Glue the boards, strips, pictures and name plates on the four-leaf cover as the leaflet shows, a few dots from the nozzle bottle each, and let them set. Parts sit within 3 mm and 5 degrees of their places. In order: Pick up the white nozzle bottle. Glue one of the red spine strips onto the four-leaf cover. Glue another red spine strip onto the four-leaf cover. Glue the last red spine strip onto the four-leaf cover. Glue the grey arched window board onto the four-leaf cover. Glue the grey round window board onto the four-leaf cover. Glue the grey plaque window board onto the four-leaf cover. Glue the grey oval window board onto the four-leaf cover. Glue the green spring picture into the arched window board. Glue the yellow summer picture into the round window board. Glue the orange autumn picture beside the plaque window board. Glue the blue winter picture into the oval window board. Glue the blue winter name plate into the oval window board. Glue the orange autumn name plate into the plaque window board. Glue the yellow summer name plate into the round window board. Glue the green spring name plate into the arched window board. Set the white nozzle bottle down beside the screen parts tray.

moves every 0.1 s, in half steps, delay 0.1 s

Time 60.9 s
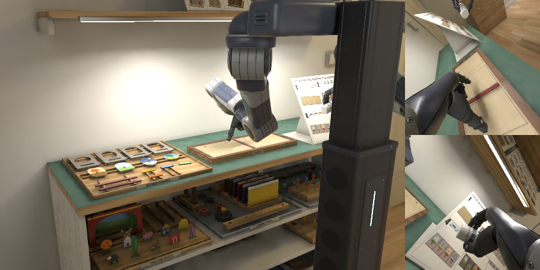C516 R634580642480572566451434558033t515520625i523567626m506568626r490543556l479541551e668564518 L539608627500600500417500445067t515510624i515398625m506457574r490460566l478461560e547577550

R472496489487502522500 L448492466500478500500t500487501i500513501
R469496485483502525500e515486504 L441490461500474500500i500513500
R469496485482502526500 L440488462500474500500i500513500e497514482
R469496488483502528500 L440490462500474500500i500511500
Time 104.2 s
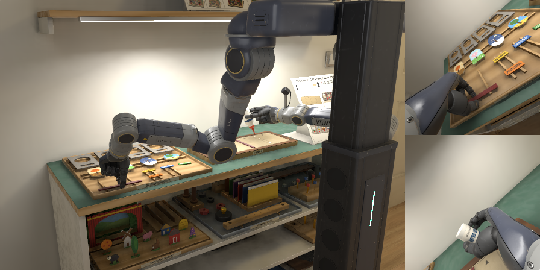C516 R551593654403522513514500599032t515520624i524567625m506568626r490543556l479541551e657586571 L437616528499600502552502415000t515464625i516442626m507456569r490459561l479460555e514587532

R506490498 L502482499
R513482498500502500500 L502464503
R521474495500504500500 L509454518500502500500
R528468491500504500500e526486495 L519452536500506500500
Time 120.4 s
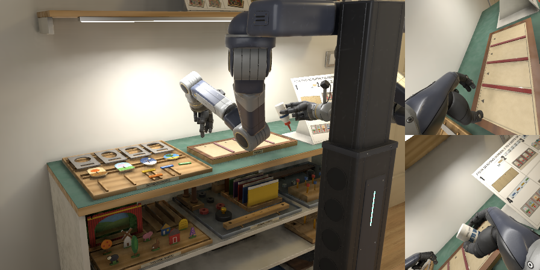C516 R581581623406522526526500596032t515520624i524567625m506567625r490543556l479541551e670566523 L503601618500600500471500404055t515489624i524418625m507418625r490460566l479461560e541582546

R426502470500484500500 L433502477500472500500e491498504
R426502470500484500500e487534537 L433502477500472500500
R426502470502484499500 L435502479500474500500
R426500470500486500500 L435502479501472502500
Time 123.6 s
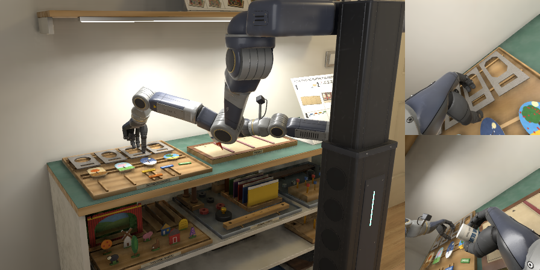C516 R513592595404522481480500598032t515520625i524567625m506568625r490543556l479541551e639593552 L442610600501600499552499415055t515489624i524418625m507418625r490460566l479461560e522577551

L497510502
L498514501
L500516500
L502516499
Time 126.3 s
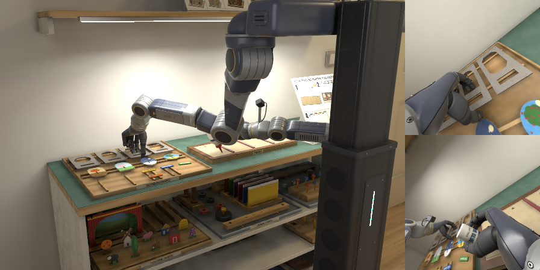C516 R512596595404522481480500598032t515520625i524567625m506568625r490543556l479541551e639593551 L441617601501600499552499415055t515489624i524418625m507418625r490460566l479461560e522578550

hold
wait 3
R502496499
R500488500
R495482504
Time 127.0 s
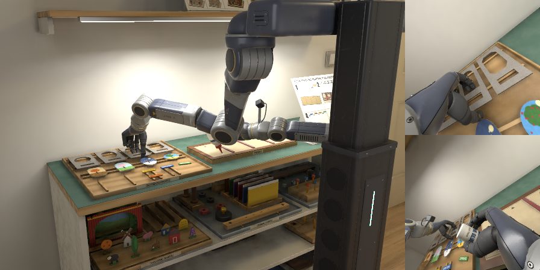C516 R512595595404522481480500598032t515520625i524567625m506568625r490543556l479541551e639593552 L441617601501600499552499415055t515489624i524418625m507418625r490460566l479461560e522578550

R482486516
R470494530
R465500536
R461500539
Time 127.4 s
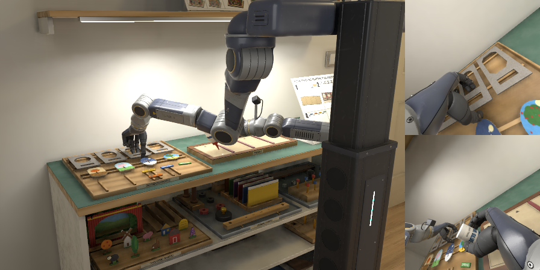C516 R507593600404522481480500598032t515521625i524567625m506568625r490543556l479541551e631595555 L441617601500600499552499415055t515489624i524418625m507418625r490460566l479461560e522578550

R460498537
R460498537
R461498539
R463498540
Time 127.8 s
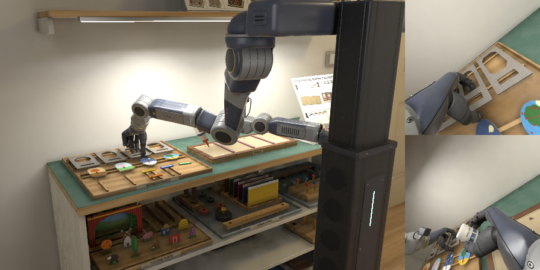C516 R498593608404522481480500598032t515521625i524567625m506568625r490543556l479541551e620595558 L441617601500600499552499415055t515489624i524418625m507418625r490460566l479461560e522578550

R466500538
R471502531
R483508518
R496514505
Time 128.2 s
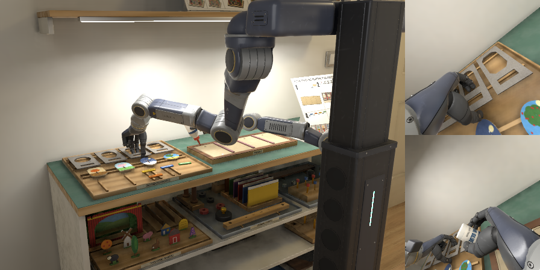C516 R490594616404522481480500598032t515521625i524567625m506568625r490543556l479541551e612595562 L441617601501600499552499415055t515489624i524418625m507418625r490460566l479461560e522578550

R502510499
hold
hold
hold
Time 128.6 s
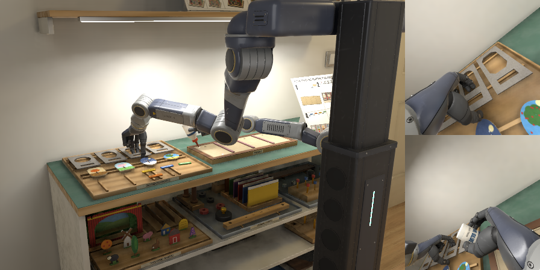C516 R490596616404522481480500598032t515521625i524567625m506568625r490543556l479541551e612595562 L441617601501600499552499415055t515489624i524418625m507418625r490460566l479461560e522578550

hold
R502496499
R504488499
R508480501
R521486512
R534492519
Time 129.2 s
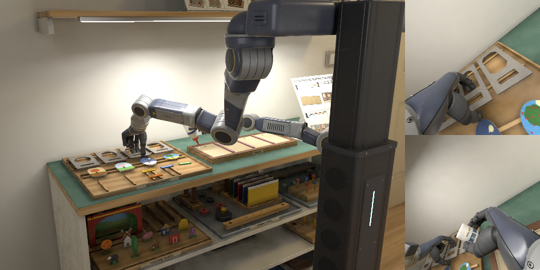C516 R491593617404522481480500598032t515521625i524567625m506568625r490543556l479541551e613595563 L441617601501600499552499415055t515489624i524418625m507418625r490460566l479461560e522578550

R542498523
R542498523
R540498520
R534502515
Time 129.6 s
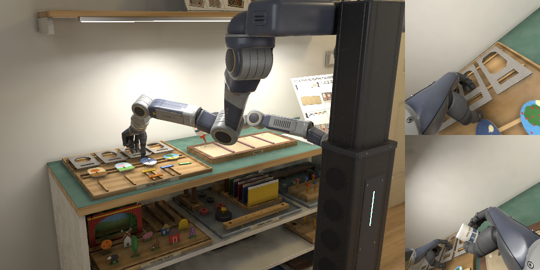C516 R500593622404522481480500598032t515521625i524567625m506568625r490543556l479541551e618595562 L441617601501600499552499415055t515489624i524418625m507418625r490460566l479461560e522578550

R520510510
R508514504
R503510500
hold
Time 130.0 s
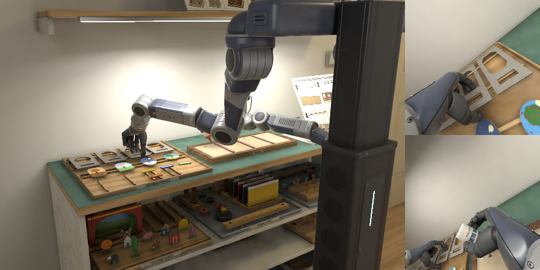C516 R503595624404522481480500598032t515521625i524567625m506568625r490543556l479541551e619595561 L441617601501600499552499415055t515489624i524418625m507418625r490460566l479461560e522578550

hold
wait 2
R502496499
R502490499
R502486499
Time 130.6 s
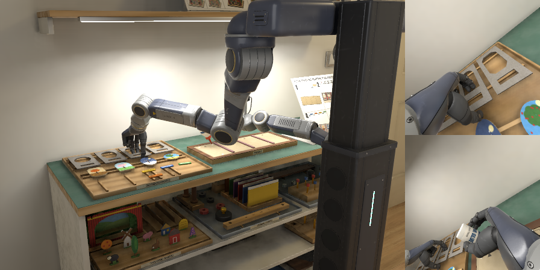C516 R503595624404522481480500598032t515521625i524567625m506568625r490543556l479541551e619595561 L441617601501600499552499415055t515489624i524418625m507418625r490460566l479461560e522578550

R500484497
R500486497
R502490499
hold
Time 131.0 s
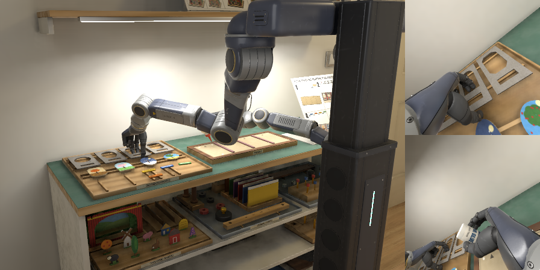C516 R503593624404522481480500598032t515521625i524567625m506568625r490543556l479541551e619595561 L441617601501600499552499415055t515489624i524418625m507418625r490460566l479461560e522578550

hold
hold
L503496498
L503494498
hold
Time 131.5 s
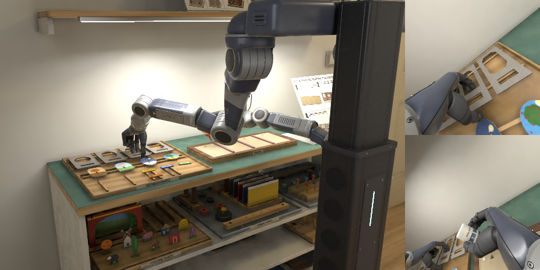C516 R503593624404522481480500598032t515521625i524567625m506568625r490543556l479541551e619595561 L441616601501600499552499415055t515489624i524418625m507418625r490460566l479461560e522578550

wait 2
Lt500495500i500505500m500505500
hold
Lt500495500i500505500m500505500
Lt500496500i500505500m500505500
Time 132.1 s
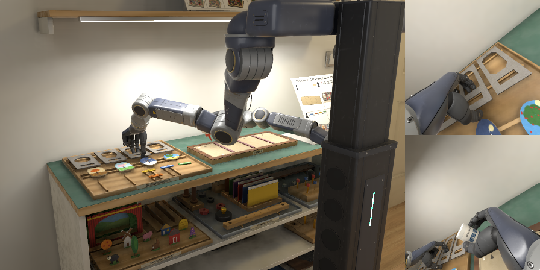C516 R503593624404522481480500598032t515521625i524567625m506568625r490543556l479541551e619595561 L441616601501600499552499415047t515485624i524422625m506422625r490460566l479461560e522578550

Lt500496500i500505500m500505500
Lt500501500i500505500m500505500
Lt500497500i500501500m500501500
Lt500492499i500502499m500501499r500500497l500500498
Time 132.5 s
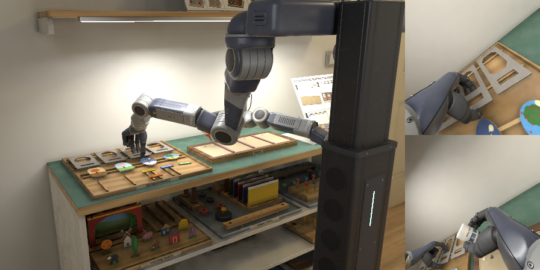C516 R503593624404522481480500598032t515521625i524567625m506568625r490543556l479541551e619595561 L441616601501600499552499415043t515484625i524426626m507426625r490460566l479461560e522578550

Lt501490498l501500497
Lt501490499i499504499m500503499r500500497
Lt501492499m500505499r500500497l501499497
Lt500493499r500500497
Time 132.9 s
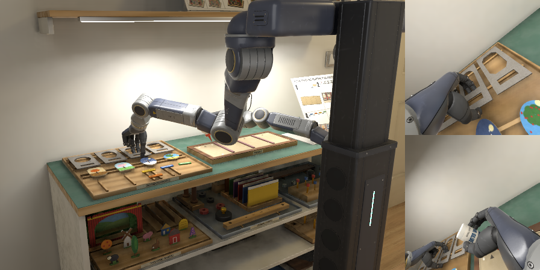C516 R503593624404522481480500598032t515521625i524567625m506568625r490543556l479541551e619595561 L441616601501600499552499415042t515482624i524425625m507425625r490460563l479461557e522578550

Ll500500498
Lr500500497l500500498
hold
L502496499
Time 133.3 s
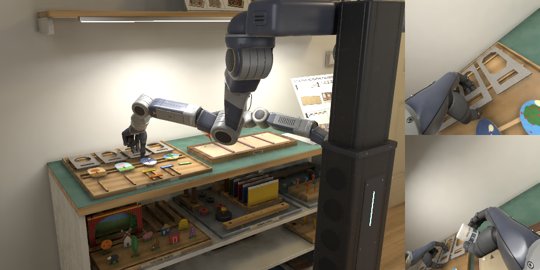C516 R503593624404522481480500598032t515521625i524567625m506568625r490543556l479541551e619595561 L441616601501600499552499415042t515483624i523426625m507426625r490460559l479460554e522578550

L502494499i500504500m499503500r500499499l500499499
L502490499
L503486498
L503484498r500499499l500499499
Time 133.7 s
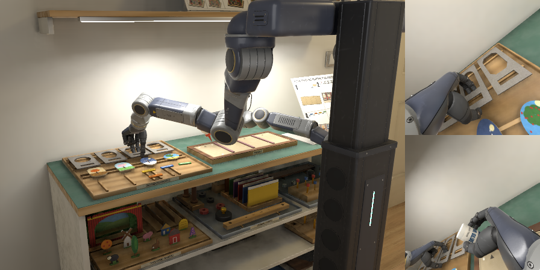C516 R503593624404522481480500598032t515521625i524567625m506568625r490543556l479541551e619595561 L441615601501600499552499415042t515483624i524425626m506425626r490459558l478459553e522578550

L502482499
L500484500
L502488499
L502492499
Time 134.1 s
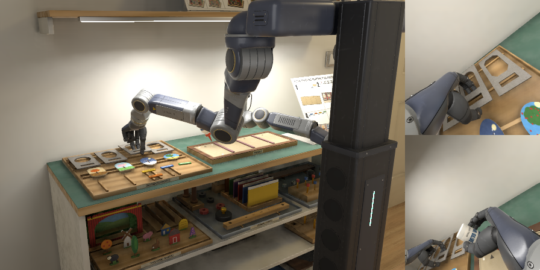C516 R503593624404522481480500598032t515521625i524567625m506568625r490543556l479541551e619595561 L441612601501600499552499415042t515483624i524425626m506425626r490458558l478458552e522577551

L502494499
Lm500504498r499499500
hold
hold
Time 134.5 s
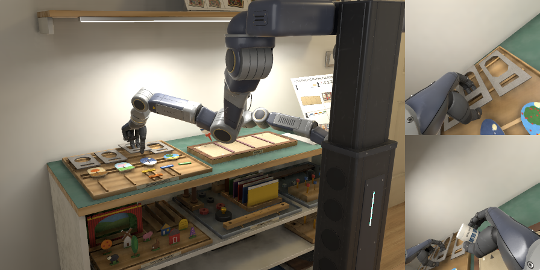C516 R503593624404522481480500598032t515521625i524567625m506568625r490543556l479541551e619595561 L441611601501600499552499415042t515483624i524426626m506426625r490458558l478458552e522577551

R513488500500504500500 L512492496
R527476503500508500500 L525482494501500502500
R542468503500510500500 L540474493
R557466503500512500500 L552472494
